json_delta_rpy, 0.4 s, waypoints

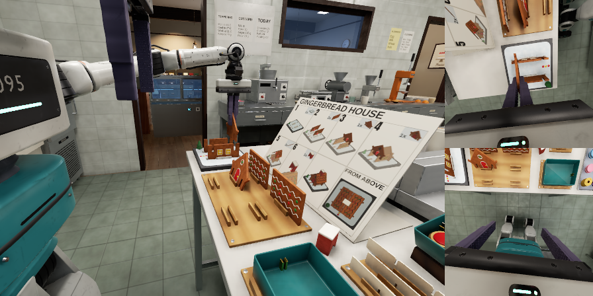R 303 36 1173, 0 0 -100, 0 -100 0, 128. L 552 480 1016, 0 0 -100, -99 -13 0, 6. Camera 382 -320 1193, 15 93 -33, 99 -16 2

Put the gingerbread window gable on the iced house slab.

{"right": {"position": {"x": -0.1, "y": 0.0, "z": 0.0}}, "left": {"position": {"x": 0.2, "y": -1.1, "z": -3.8}, "grip": 0.04}}
